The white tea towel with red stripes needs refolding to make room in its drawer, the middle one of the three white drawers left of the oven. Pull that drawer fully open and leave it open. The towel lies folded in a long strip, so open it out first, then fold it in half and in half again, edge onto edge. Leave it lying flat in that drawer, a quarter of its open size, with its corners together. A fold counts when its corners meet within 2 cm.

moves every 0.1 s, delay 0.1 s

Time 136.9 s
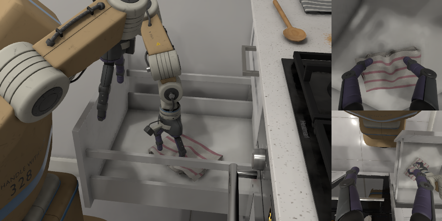C533 R471603428488599502515500599126t500426646i500574647e448567377 L501689483500600500435499576073t500548646i500458646e482594527

L496510502
L498506500
L499502500
hold
L500499499
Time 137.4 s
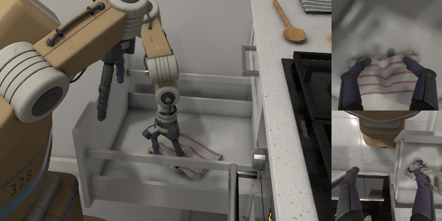C533 R471603428488599502515500599126t500426646i500574647e448567377 L499694485499600500431499573076t500547646i500454647e483597528

hold
hold
L499500500500501500500
L499503500501502500500
L500504499
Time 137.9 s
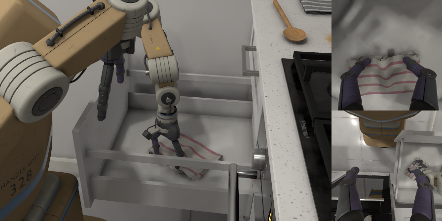C533 R471603428488599502515500599126t500426646i500574647e448567377 L500694485499600500432499573076t500547646i500454647e483597528

L500503499
L500502500500500500500
L499502500
L499502500
L499498500
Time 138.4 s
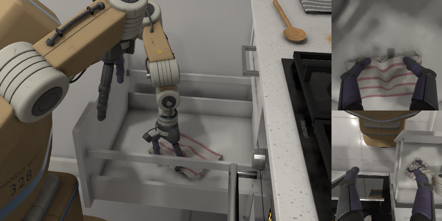C533 R471603428488599502515500599126t500426646i500574647e447567377 L500696485499600501433499574076t500547646i500454647e484598527

L499498500
hold
hold
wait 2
L500500499499500500500t500502500i500497500
L501500498499500499500t500514500i500486500
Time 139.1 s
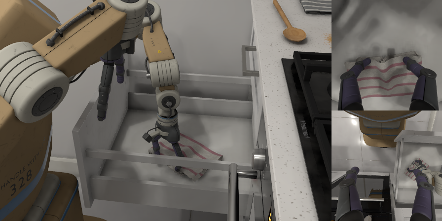C533 R471603428488599502515500599126t500426646i500574647e448567377 L500696485499600501433499574076t500547646i500454647e484598527

L501500497t500516499i500483499
L501500497t500515499i500483499
L501500497t500510498i500487498
L501500497
L502499497
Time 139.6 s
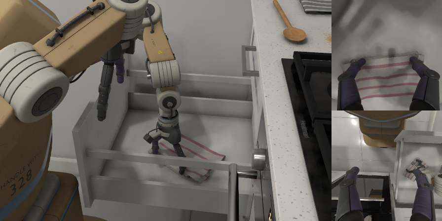C533 R471603428488599502515500599126t500426646i500574647e448567377 L501697484500600500433500574106t500563645i500440647e484598527

L502499497t500502499
L501499497t500501500
L500499498t500493501i500505501
Lt500485502i500517502
Lt500478502i500528502
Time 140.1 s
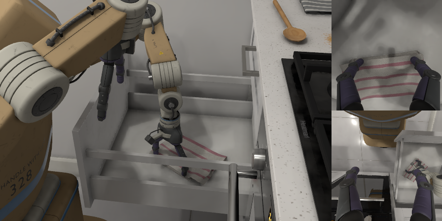C533 R471603428488599502515500599126t500426646i500574647e448567377 L502697483500600500433500574109t500563645i500437646e485598525

Lt500476501i500535500
Lt500484500i500523499
Li500511499
Lt500496499i500503499
Lt500495499i500502499
